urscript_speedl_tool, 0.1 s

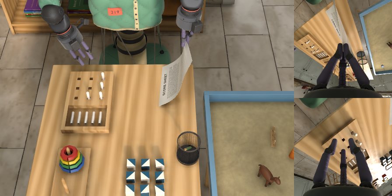R -283 1240 1184, 34 94 -1, 94 -34 -2, 36. L 102 1106 1125, -9 100 -1, 100 9 -2, 4. Camera 1357, -2 79 62, 100 3 0

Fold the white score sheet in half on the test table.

speedl(in_tool([0.000, 0.000, 0.000, 0.00, 0.00, 0.00]), a=5) # right
rq_move(166) # right
speedl(in_tool([-0.002, -0.068, -0.071, -0.68, -0.01, 0.01]), a=5) # left
rq_move(238) # left
